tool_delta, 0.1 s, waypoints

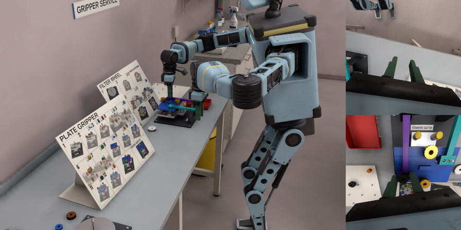R -24 721 1720, 1 100 0, -11 0 -99, 33. L 107 655 1320, 0 100 0, -33 0 -94, 33. Base. Camera 828, -1 44 90, 100 1 0

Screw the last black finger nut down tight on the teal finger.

R500501500500500502492 L499500500500501501500 B500500500
